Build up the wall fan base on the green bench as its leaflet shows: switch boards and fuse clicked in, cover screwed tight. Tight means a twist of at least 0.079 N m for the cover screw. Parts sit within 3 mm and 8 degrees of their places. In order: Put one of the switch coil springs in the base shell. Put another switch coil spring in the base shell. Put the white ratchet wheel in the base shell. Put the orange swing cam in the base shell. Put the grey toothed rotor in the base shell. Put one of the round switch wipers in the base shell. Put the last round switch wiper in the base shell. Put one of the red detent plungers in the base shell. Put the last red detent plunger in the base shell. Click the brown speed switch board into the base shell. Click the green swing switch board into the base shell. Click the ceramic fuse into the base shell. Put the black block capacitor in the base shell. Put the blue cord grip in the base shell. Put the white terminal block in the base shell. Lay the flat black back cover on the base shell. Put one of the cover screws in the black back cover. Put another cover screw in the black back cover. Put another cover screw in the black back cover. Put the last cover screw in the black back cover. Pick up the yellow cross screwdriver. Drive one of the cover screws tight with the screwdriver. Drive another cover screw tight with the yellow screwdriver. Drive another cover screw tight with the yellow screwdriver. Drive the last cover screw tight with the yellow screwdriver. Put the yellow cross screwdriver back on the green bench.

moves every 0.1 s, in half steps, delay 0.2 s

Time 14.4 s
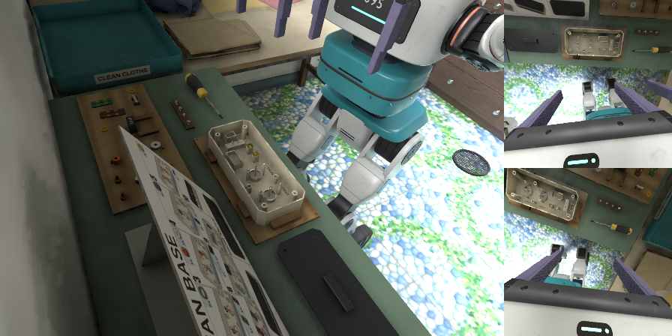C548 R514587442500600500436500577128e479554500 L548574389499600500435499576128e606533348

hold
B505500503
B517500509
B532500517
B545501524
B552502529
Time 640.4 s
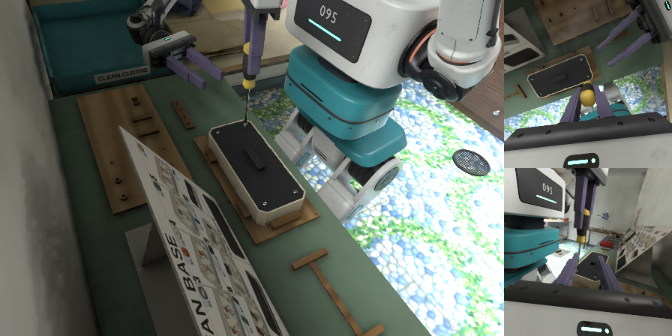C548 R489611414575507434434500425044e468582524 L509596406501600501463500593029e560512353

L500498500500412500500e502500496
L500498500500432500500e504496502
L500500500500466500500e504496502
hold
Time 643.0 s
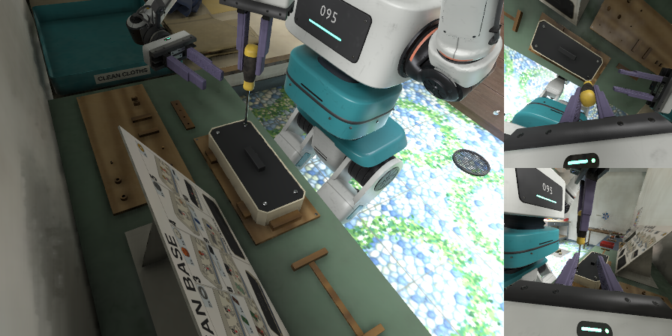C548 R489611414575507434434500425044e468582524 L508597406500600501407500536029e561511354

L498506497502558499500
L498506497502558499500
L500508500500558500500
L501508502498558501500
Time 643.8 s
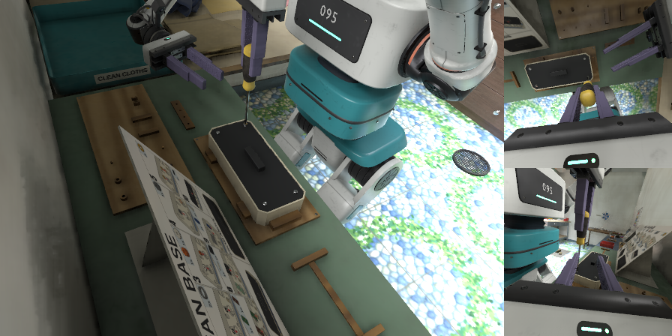C548 R489611414575507434434500425044e468582524 L509597406500600500459500591029e554520347

L502508496501558502500
L499508498500558500500
L497508500499558498500
L501508502498558501500
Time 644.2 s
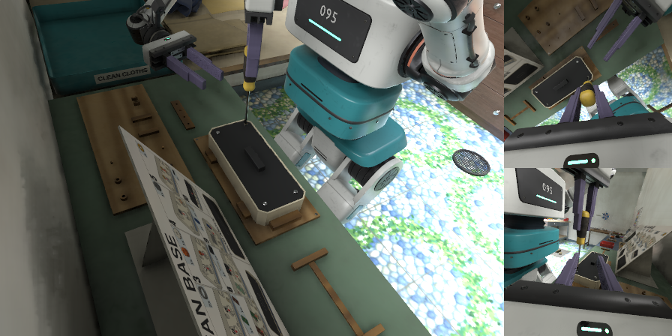C548 R489611414575507434433500425044e468582524 L509597406500600501501499600029e551525343

L499508498500558500500
L499508498500558500500
L499508498500558500500
L499508498500558500500
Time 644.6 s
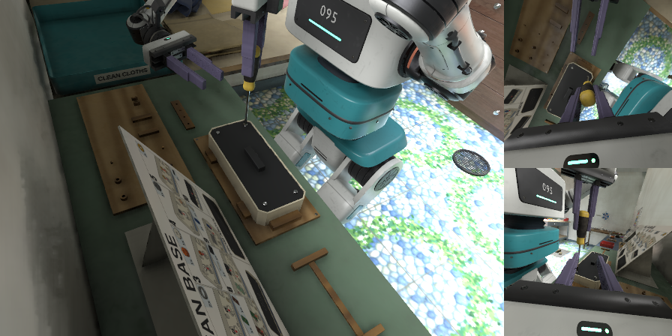C548 R489611414575507434434500425044e468582524 L509597406501600500543499590029e548530342

L499508498500558500500
L500508500500558500500
L501508502498558501500
L500508500500558500500
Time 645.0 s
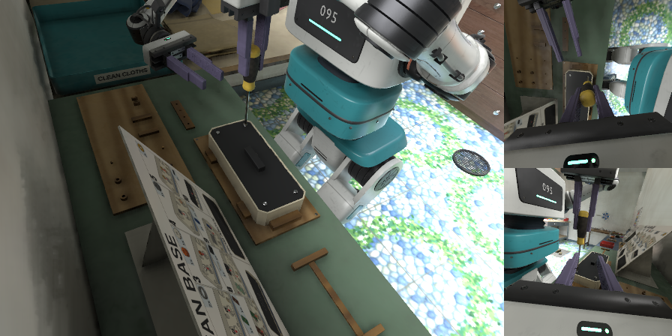C548 R489611414575507434434500425044e468582524 L509597405501600500577499564029e545535341

L500508500500558500500
L500508500500556500500
L500508500500556500500
L498508497502558499500
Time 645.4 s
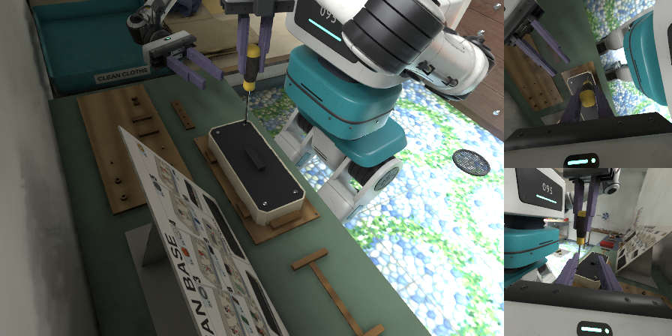C548 R489611414575507434434500425044e468582524 L509597405501600500597499525029e543539340

L498508497502558499500
L500508500500558500500
L501508502498558501500
L500508500500558500500
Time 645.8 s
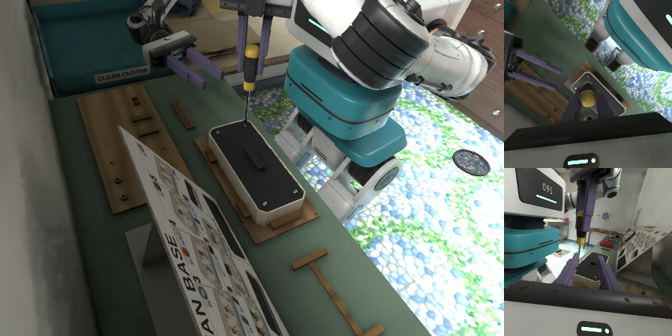C548 R489611414575507434434500425044e468582524 L509597405501600500598499483029e541544339

L500508500500558500500
L500508500500558500500
L500508500500558500500
L498506497502558499500
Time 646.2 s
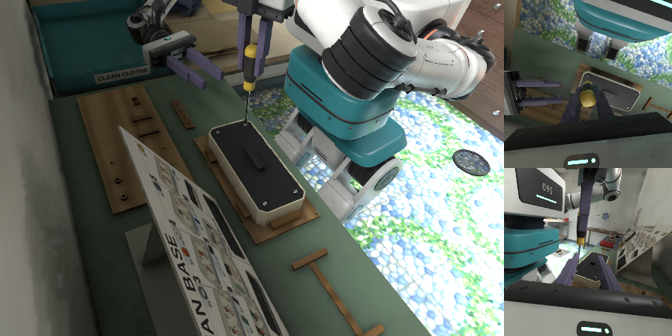C548 R489611414575507434434500425044e468582524 L509597405500600499582500443029e539548340

L500508500500558500500
L500508500500556500500
L500508500500558500500
L500508500500558500500
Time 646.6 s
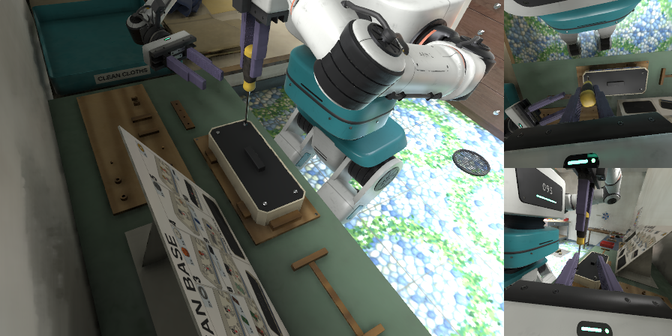C548 R489611414575507434434500425044e468582524 L509597405500600500550500413029e538552340

L500508500500558500500
L500508500500558500500
L502506499500558500500
L502508499500558500500
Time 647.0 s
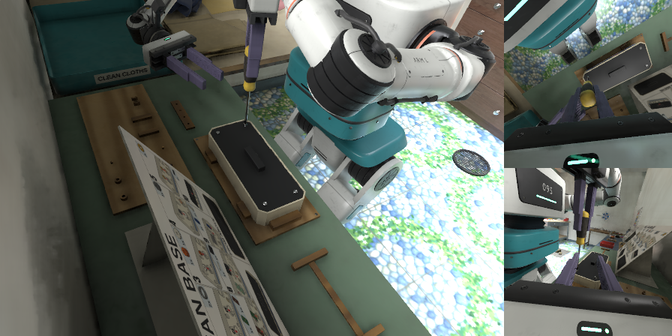C548 R489611414575507434434500425044e468582524 L509597405499600500509500400029e536555340

L498508501499558498500
L498502501499542498500
L500498500
L502496499500498500500
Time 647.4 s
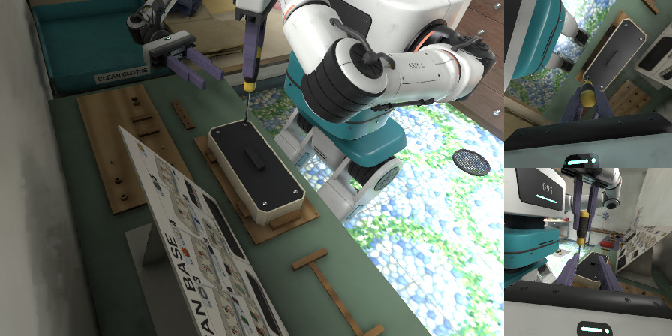C548 R489611414575507434434500425044e468582524 L508597405499600500466499406029e535558341

L500496500500490500500
L500498500
L500498500
L500496500500498500500
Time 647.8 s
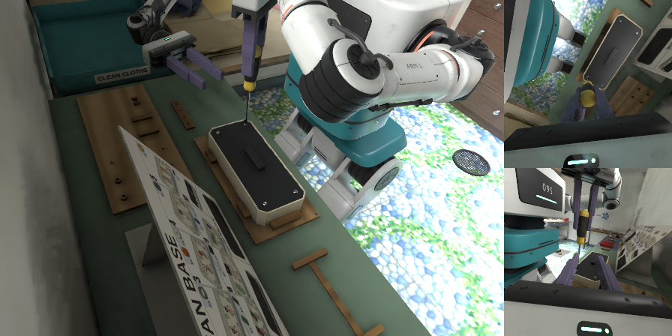C548 R489611414575507434434500425044e468582524 L508597405499600500463499407029e535558341

L500494500
hold
hold
hold
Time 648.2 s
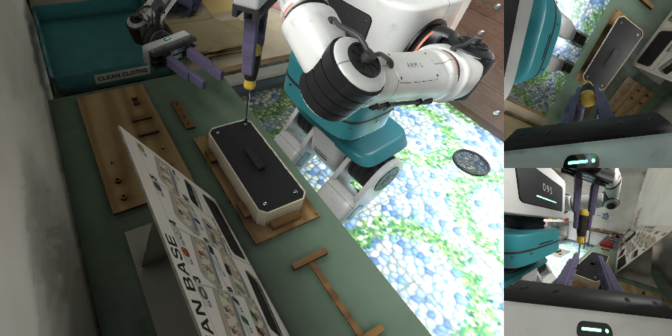C548 R489611414575507434434500425044e468582524 L508596405499600500464499407029e535558341

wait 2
Le503492498
hold
L500498500500480500500e514468492
L500498500500444500500e532428487
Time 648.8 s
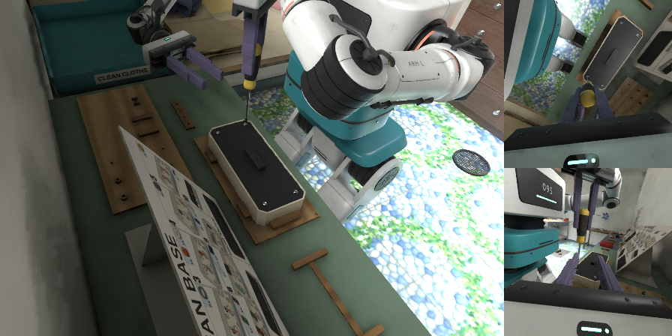C548 R489611414575507434434500425044e468582524 L508596405499600499464499407029e535557341

L500498500500418500500e538420491
L498498501500412500500e527446496
L498500501500412500500e517468500
L500500500500410500500e514474500
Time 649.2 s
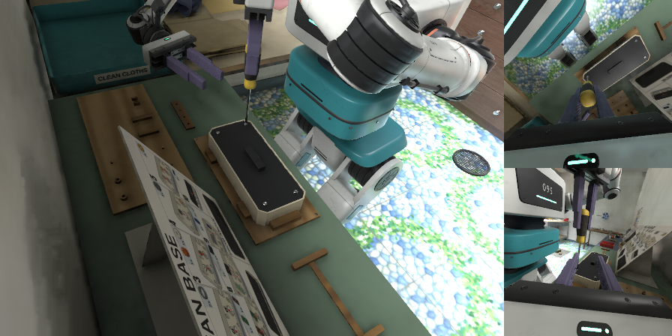C548 R489611414575507434434500425044e468582524 L509596405500600499509499400029e541545340

L502498499500410500500e514474500
L500498497500412500500e514472502
L499500498500412500500e515474504
L500500500500412500500e515474507
